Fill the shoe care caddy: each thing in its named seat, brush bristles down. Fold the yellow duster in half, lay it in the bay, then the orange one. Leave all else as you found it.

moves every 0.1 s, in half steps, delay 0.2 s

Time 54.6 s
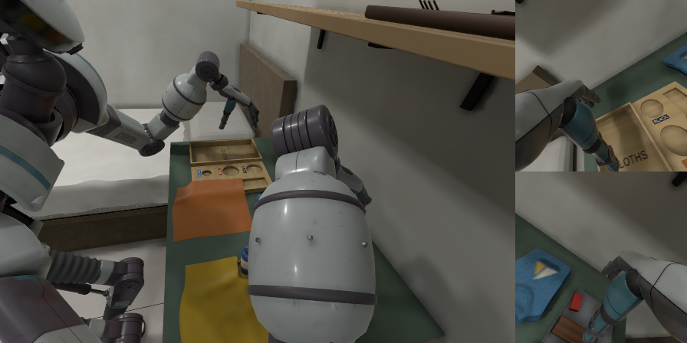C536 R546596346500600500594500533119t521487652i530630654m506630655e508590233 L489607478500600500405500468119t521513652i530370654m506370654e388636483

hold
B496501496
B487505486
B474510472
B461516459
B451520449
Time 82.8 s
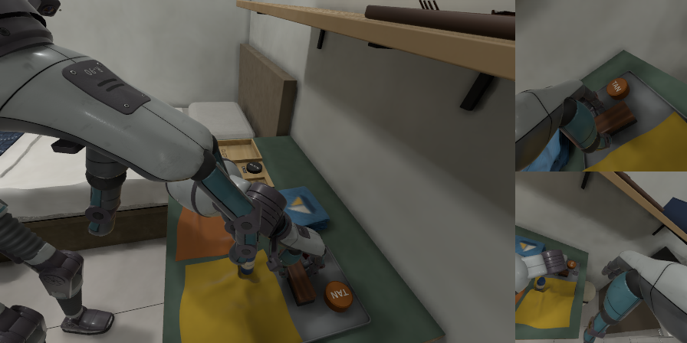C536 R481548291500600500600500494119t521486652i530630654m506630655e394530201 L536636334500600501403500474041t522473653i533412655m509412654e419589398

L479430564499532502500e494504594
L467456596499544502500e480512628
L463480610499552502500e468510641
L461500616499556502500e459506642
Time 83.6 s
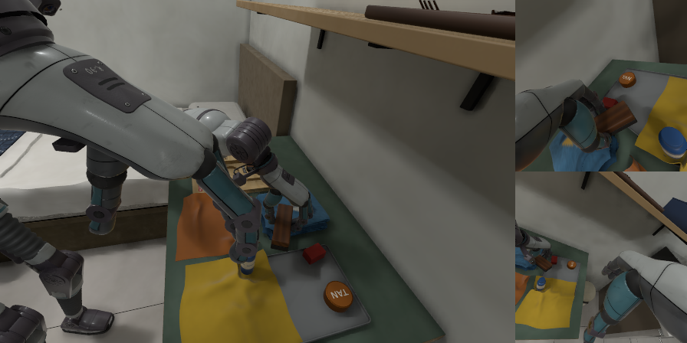C536 R481548291500600500600500494119t521486652i530630654m506630655e394530200 L525620365501600501404500527040t521474653i534413654m510413654e409589443

L461498616498556503500
L461500616498556503500
L461500614498556503500
L461500614498556503500
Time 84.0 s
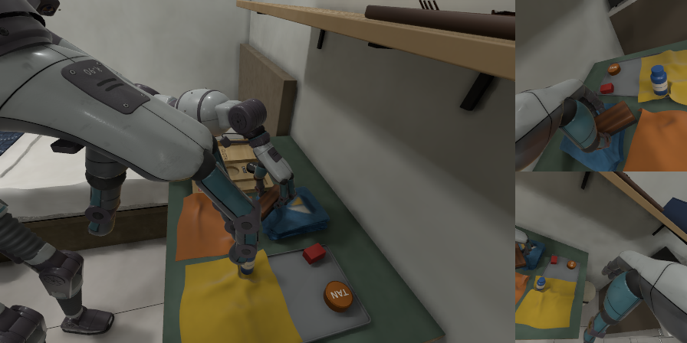C536 R481548291500600500600500494119t521486652i530630654m506630655e394530200 L516620392501600501425500567040t521474653i534413654m510413654e401582465

L461498614498556503500t502488498i499506499
L462500612498554503500
L466502605498550503500
L475518576500536503500
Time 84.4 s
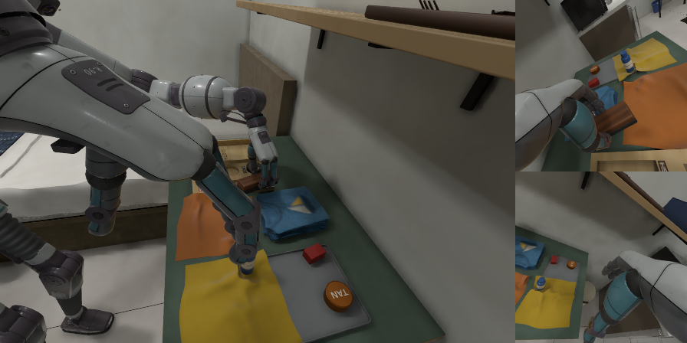C536 R481548291500600500600500494119t521486652i530630654m506630655e394530200 L509620412501600501453500588040t522474653i534413654m510413654e395575478

L486534545500522503500
L492532517500510503500
hold
hold
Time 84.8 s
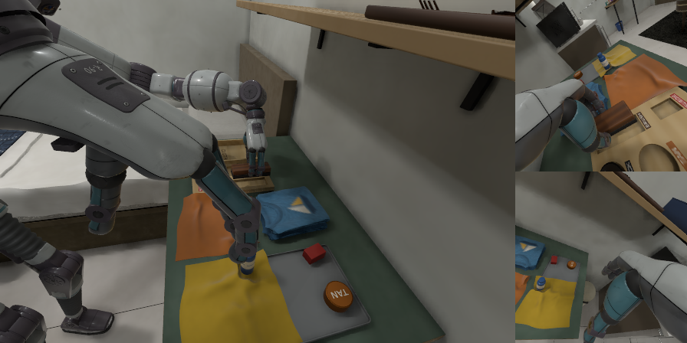C536 R481548291500600500600500494119t521486652i530630654m506630655e394530201 L504624425500600500474500597040t522474653i534413654m510413654e394573480

hold
hold
hold
hold
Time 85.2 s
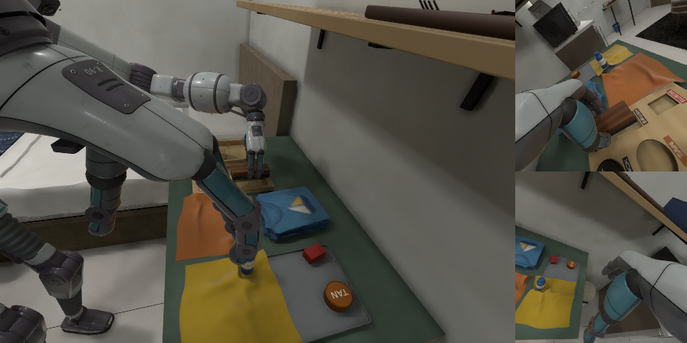C536 R481548291500600500600500494119t521486652i530630654m506630655e394530201 L504625426500600500474500597040t522474653i534413654m510413654e394573480

L499514502503500500500
L496526502504498498500
L493534502505498496500
L493530502504498495500
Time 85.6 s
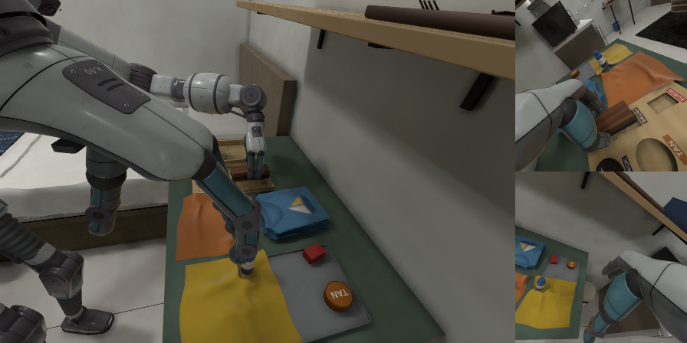C536 R481548291500600500600500494119t521486652i530630654m506630655e394530201 L504628426500600502474498597040t522474653i534413654m510413654e394574480

L496524499
L501516496
L502512494
L502512494
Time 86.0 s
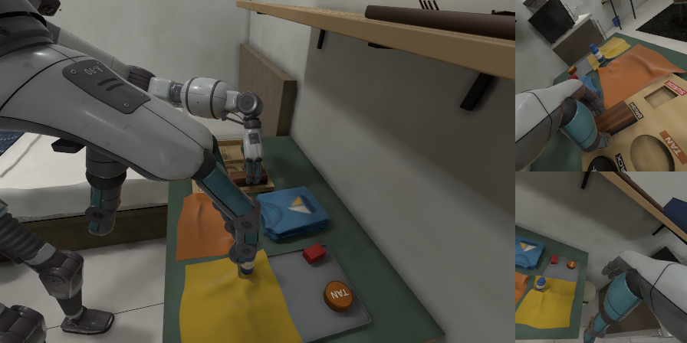C536 R481548291500600500600500494119t521486652i530630654m506630655e394530201 L503633426502600503473497596040t522474653i534413654m510413654e392576480

L500514497
L500516500
L502514501
L502510501
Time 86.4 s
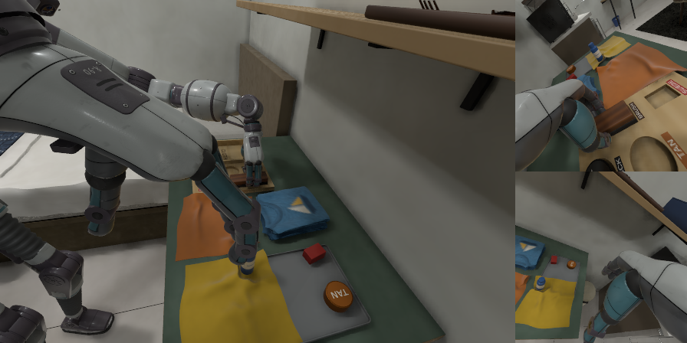C536 R481548291500600500600500494119t521486652i530630654m506630655e394530201 L503636425502600504473497596040t522474653i534413654m510413654e392577479

L499508502
hold
hold
hold
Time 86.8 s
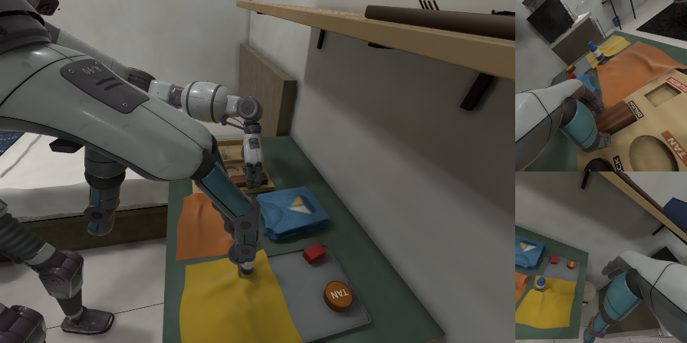C536 R481548291500600500600500494119t521486652i530630654m506630655e394530201 L504636425503600503473498596040t522474653i534413654m510413654e392577478

L500506500t501491498i500505499m499504499
Lt500497500i500502500m500501500
L499504502t500501500i500499500m500499500
hold
L499502502i500498500m500499500
L500494500t501500500i500498500m500499500
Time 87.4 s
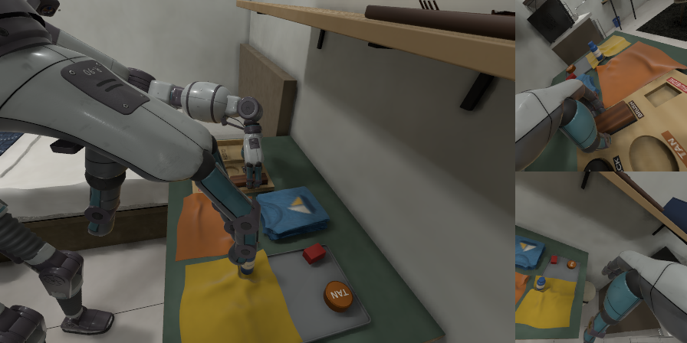C536 R481548291500600500600500494119t521486652i530630654m506630655e394530201 L504636425502600503473498596043t522476653i534413654m509412654e392577478

L500470500t500502500i500496500m500497500
L503442492t500506500i500492500m500493500
L520428467500490500500t499509499i500490500m500490500
L537434432500480500500t500509500i500490500m500489500
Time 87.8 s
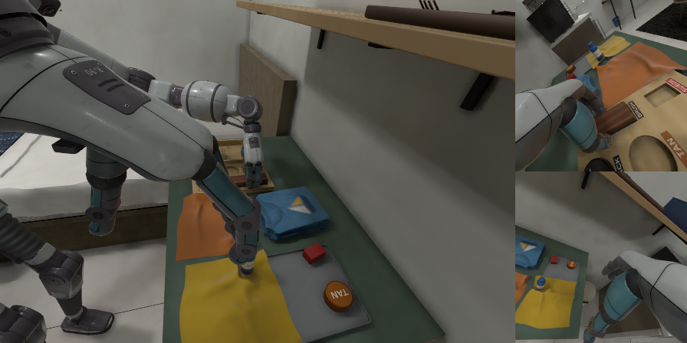C536 R481548291500600500600500494119t521486652i530630654m506630655e394530201 L504630425503600503473497596050t522478653i534408654m510408654e392575480

L557458402500472500500t500505500
L569484384500466500500
L572502376499464502500
L572502376498462499500
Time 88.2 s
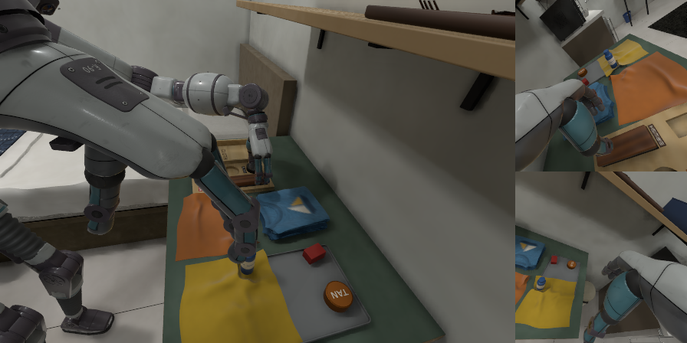C536 R481548291500600500600500494119t521486652i530630654m506630655e394530201 L512621410502600504459497591068t521486653i534399654m510398654e402576471

L572502376500462497500
L570502375500464497500
L570502375500464497500
L572502376500462497500
